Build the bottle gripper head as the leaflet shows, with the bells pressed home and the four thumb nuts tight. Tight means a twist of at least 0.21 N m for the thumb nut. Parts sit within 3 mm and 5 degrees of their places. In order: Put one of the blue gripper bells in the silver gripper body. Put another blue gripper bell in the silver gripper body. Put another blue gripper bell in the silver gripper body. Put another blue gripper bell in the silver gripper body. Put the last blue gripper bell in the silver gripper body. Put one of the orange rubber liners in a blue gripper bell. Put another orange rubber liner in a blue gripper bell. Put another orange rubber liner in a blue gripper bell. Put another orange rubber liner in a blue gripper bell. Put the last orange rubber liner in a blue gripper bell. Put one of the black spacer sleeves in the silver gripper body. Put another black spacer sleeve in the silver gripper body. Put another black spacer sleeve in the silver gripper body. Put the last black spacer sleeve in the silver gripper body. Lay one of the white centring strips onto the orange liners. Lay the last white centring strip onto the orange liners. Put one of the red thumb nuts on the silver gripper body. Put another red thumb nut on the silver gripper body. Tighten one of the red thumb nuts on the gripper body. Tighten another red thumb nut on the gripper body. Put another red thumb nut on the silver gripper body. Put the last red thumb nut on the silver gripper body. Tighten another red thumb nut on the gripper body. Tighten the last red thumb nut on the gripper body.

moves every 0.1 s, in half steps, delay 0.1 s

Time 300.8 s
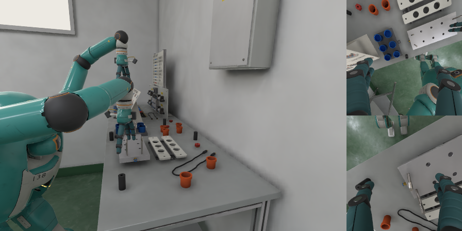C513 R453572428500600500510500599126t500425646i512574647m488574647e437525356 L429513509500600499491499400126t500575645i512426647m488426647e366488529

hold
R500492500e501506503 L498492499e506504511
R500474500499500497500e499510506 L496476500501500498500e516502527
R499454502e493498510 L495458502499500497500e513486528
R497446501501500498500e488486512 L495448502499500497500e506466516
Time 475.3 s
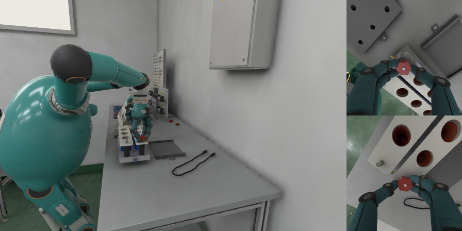C513 R468568435501600500557500582021t500481645i512519646m488519646e437497368 L448566496500600500584500446022t500521645i512481646m488482646e408515559

R499502503501604502500 L499500498500602500500
R499502503501604502500 L499500498500602500500
R499502503501604502500 L499500498500602500500t500487495m500509497
R501502502498604501500 L499500498500600500500t500485495i500512496m500510497
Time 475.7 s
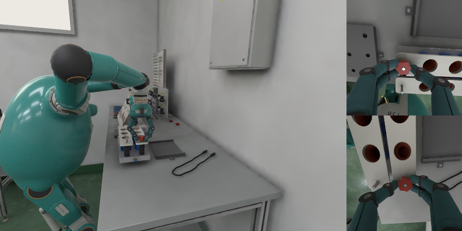C513 R467568436500600500600500509021t500481645i512519646m488519646e437496369 L448566496500600500513500401022t500520645i512480646m488482646e408517559

R501502502500604500500 L499500498500600500500t500484493i500514495m500512496
R501502502501604502500 L499500498500602500500
R501502502501606502500e504502500 L499500498501602502500
R501502502501604502500 L500500500501602502500t500485494
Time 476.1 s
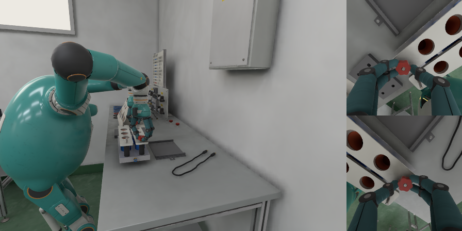C513 R468568436500600500583500444021t500481645i512519646m488519646e437495369 L447567497500600500449500414022t500519645i512480646m488482646e408518559

R503502501500602500500 L500500500500600500500
R503502501500604500500 L499500498500600500500
R503502501500596500500 L499500498501600502500
R502502499502560499500 L499500498501602502500
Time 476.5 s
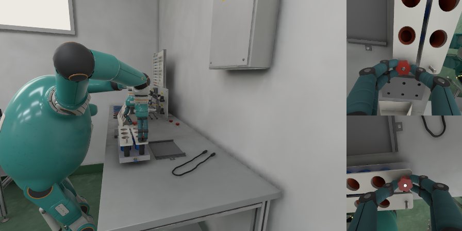C513 R468568436500600499518499402021t500481645i512519646m488519646e438495370 L447567497500600500404501473022t500519645i512480646m488482646e408519559

L499500498501598502500
L499500498498574501500
L499500498498548501500
L499500498501536502500
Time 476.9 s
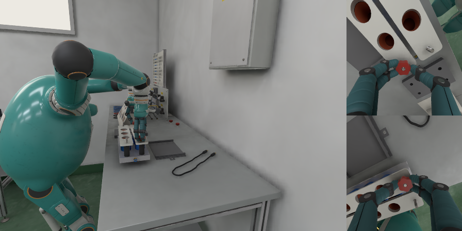C513 R468568436500600500491500400021t500481645i512519646m488519646e437494370 L448567497501600500410501544022t500519645i512480646m488482646e408520560

L498500496501534502500
L498500496500534500500
L499500498500530500500e501508497
L499500498501518502500
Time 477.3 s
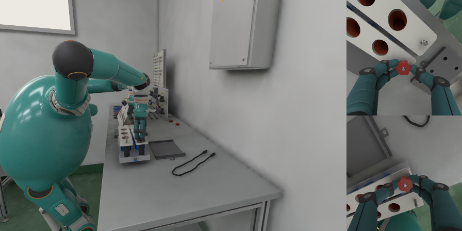C513 R468568436500600500491500400021t500481645i512519646m488519646e437494370 L448567497501600500422500563022t500520645i512480646m488482646e408520559

L498500496501506502500
hold
L497500499500500500500
hold
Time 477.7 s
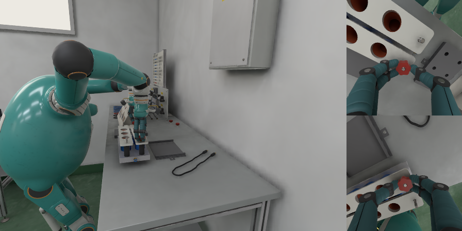C513 R468568436500600500492500400021t500481645i512519646m488519646e437494370 L448567497500600500428500569022t500520645i512481646m488482646e408521559

hold
R500500500500500500500
hold
hold
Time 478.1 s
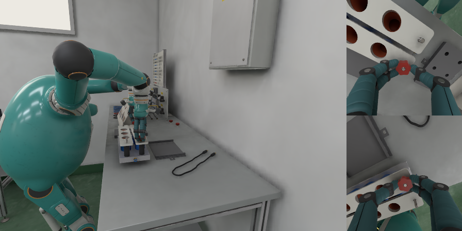C513 R468568436500600500491500400021t500481645i512519646m488519646e437494370 L448567497501600500428500570022t500520645i512481646m488482646e408521559

hold
R500502500t500515494i500489497m500488496 Lt500486495i500512496m500510496
Rt500506498i500495499m500495499 L498500496t500494498i500505499m500504499
Rt500499500i500501500m500501500 Lt500501500i500499500m500499500
R500504500500494500500t500498500i500502500m500502500 L497500497500492500500t500502500i500498500m500498500
R499504498500454500500t500497500i500503500m500503500 L498500496500454500500t500502500i500497500m500497500
R499502498500414500500t500496500i500504500m500504500 L501500497498414501500t500503500i500496500m500496500
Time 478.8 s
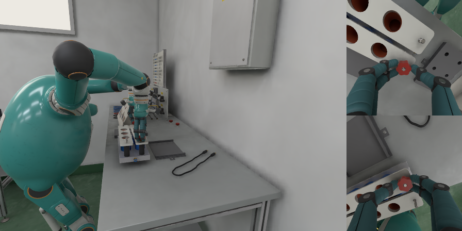C513 R468568436500600499498499400026t500479645i512521646m488521646e437494370 L448567497501600500424500565026t500522645i512479646m488479646e408521559

R499500498500396500500t500494500i500505500m500505500 L501500497498396501500t500505500i500496500m500495500
R499500498500392500500 L500502500500392500500i500497500
R499500498500390500500 L500502500500392500500i500498500
R498500501500392500500t500499500 L500500500500394500500
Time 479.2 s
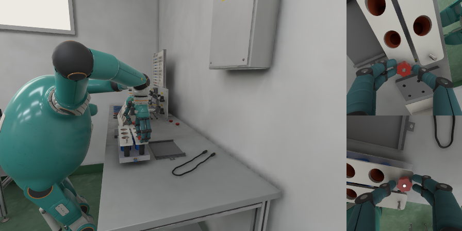C513 R468568436500600500561500421035t500473645i512525646m488525646e437494369 L448567497500600500400500503035t500527645i512475646m488475646e408520558

R500500500500392500500e503510497 L500500500499394498500
R500500500500392500500 L500500500499394498500
R500498500500392500500 L500500500500394500500i500499500
R499500498500394500500 L502498499500394500500
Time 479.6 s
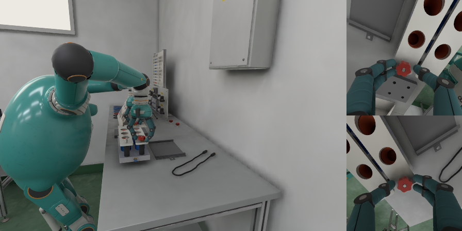C513 R468568436500600500600500492037t500472645i512526646m488526646e437496369 L448567497500600500429500429037t500528645i512474646m488474646e408519559

R501500497500392500500 L502500499499394498500
R502500499500394500500 L500500500499394498500
R500500500500392500500 L500500500500394500500
R500500500500392500500 L500500500500394500500
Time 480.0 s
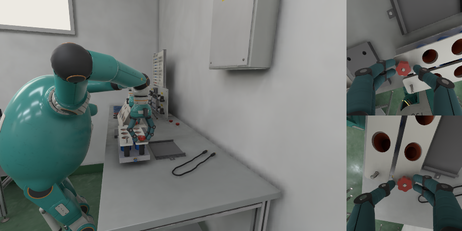C513 R468568435500600500574500567037t500472645i512526646m488526646e437496369 L448567496500600500503500400037t500528645i512473646m488474646e408518559

R500500500500394500500e505510498 L500502500499394498500
R500500500499394498500 L500500500499396498500
R503500501499392498500 L501500502497394499500
R502500499500392500500 L501500502498394501500
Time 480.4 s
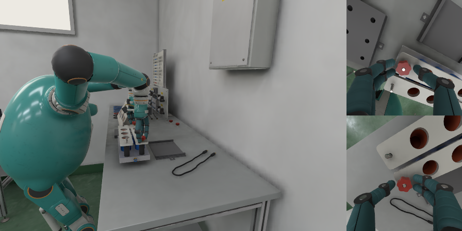C513 R468568435500600500502500600037t500472645i512526646m488526646e437497368 L448567496500600500574500433037t500528645i512473646m488474646e408516558

R500500500500392500500 L501500502500394500500
R500500500499394498500 L500500500500394500500
R500500500499392498500 L500500500499394498500
R500500500500392500500 L501500502499392498500
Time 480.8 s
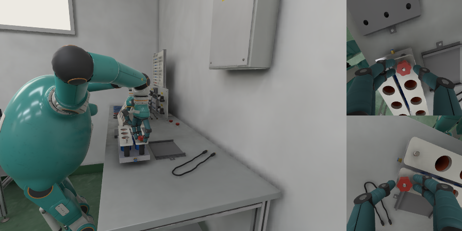C513 R468568435500600500428500570037t500472645i512526646m488526646e438497368 L448567497500600500600500507037t500528645i512473646m488474646e407515559

R500500500498392501500e506510499 L501500502500392500500
R501500502500392500500 L500500500498394501500
R501500502500392500500 L499500498500394500500
R500500500500394500500 L498500501500396500500
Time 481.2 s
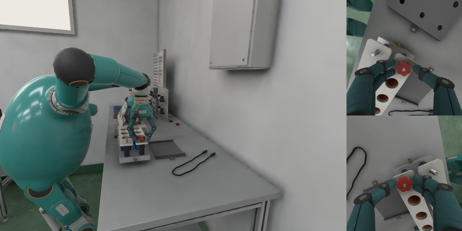C513 R468568436500600500401500484037t500472645i512526646m488526646e438499368 L448567497500600500555500583037t500528645i512473646m488474646e407512559

R498500501500392500500 L498500501499394498500
R498500501500400500500t500504500i500496500m500496500 L500500500499400498500t500496500i500504500m500503500
R500500500500438500500t500511500i500489500m500489500 L500500500500440500500t500489500i500511500m500510500
Rt500504499i500497499m500497499 Lt500495499i500503500m500503500
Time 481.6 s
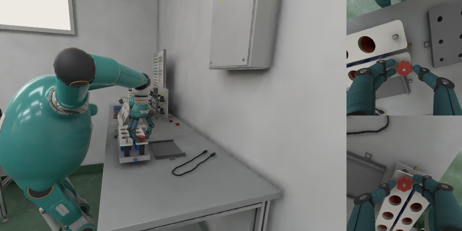C513 R468568436500600500434500425036t500473645i512526646m488526646e439499368 L448567497500600500490500600036t500527645i512474646m488475646e407510559

Rt500502500i500498500m500498500 L500500500500498500500t500498500i500502500m500501500
R500500500500500500500t500502500i500499500m500499500 Lt500499500i500501500m500502500
Rt500510498i500493499m500492499 Lt500491498i500506499m500506499
R500500500500508500500t500517494i500488496m500487496 L500500500500506500500t500484495i500511497m500511497
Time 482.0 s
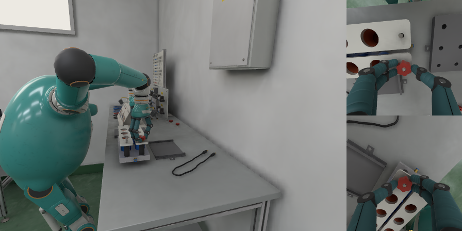C513 R468568436500600500442500419025t500478646i512520646m488520646e439499368 L448567497500600501481500598026t500522646i512479646m488480646e407510559

R500500500500546500500t500519492i500486495m500486495 L500500500500544500500t500481492i500514495m500513495
R499500498500586500500 L499500498500586500500
R499500498500604500500e497502499 L499500498501604502500t500482492i500514495m500513495
R499500498500606500500i500487496m500486495 L499498498501606502500t500482493m500513496
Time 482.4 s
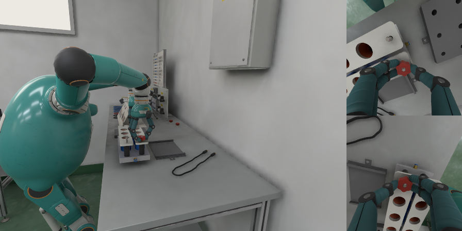C513 R468568436500600500412500452021t500480645i512518646m488518646e438498368 L448567497500600500524500597021t500520645i512481646m488482646e407511559

R499500498500606500500 L499498498500608500500
R499500498500608500500 L499500498500608500500
R499500498500608500500 L499500498501606502500
R497500499500608500500 L499500498501608502500
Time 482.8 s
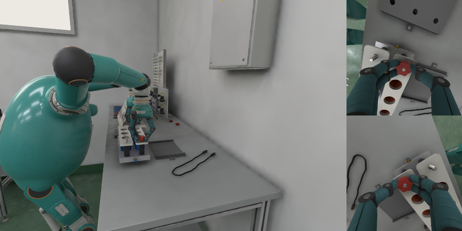C513 R468568435500600500405500530021t500480645i512518646m488518646e438498368 L448567497500600500587500549021t500520645i512481646m488482646e407514559

R498500501500606500500e502502499 L499500498500608500500
R498500501500608500500 L499498498500608500500
R498500501500608500500 L499500498502608499500
R498500501500608500500 L499500498500608500500
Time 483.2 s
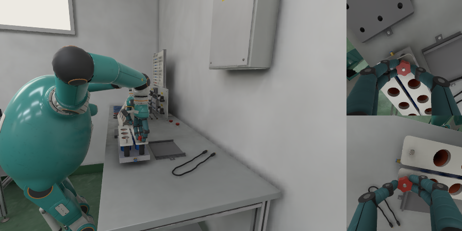C513 R468568435500600500466500594021t500480645i512518646m488518646e438497368 L448567497500600500592500460021t500520645i512481646m488482646e408516559

R500500500500608500500 L499500498500608500500
R500500500500608500500 L500500500500608500500
R500500500500606500500e502502499 L500500500500606500500
R500500500500606500500 L500500500502606499500
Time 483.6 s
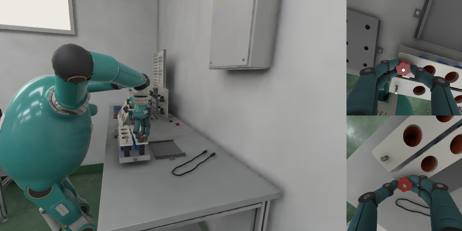C513 R468568435500600500545500589021t500480645i512518646m488518646e438497368 L448567496500600500534500406021t500519645i512481646m488482646e408517559

R500500500500608500500 L500500500502608499500
R500500500500610500500 L500498500501608502500
R500500500500608500500 L500498500501608502500
R501500502500606500500 L500500500500608500500
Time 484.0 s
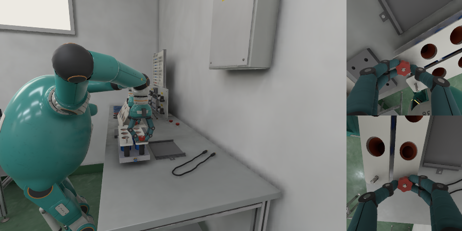C513 R468568435500600500593500537021t500480645i512518646m488518646e437496369 L448567497499600500464500407021t500519645i512481646m488482646e408518558

R500500500500608500500 L500500500500608500500
R500500500503608501500e497502499 L500500500500608500500
R500500500501608502500 L502500499500608500500
R500500500500606500500 L502498499501606502500
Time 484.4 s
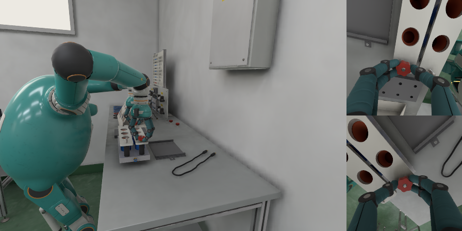C513 R468568436500600500591500458021t500480645i512518646m488518646e437495369 L448567497500600500407500463021t500520645i512481646m488482646e408519559

R500500500500606500500 L502498499501606502500e501510497
R502500499500608500500 L502500499500608500500
R502500499500608500500 L501500497500608500500
R500500500500600500500 L501498497500600500500
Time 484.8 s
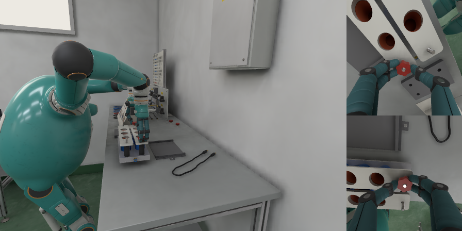C513 R468568436500600500532500405021t500480645i512518646m488518646e437495369 L448567497500600500409500542021t500520645i512481646m488482646e408521559

R500500500501562502500 L501498497500562500500
R500500500501522502500 L501500497500522500500
hold
hold
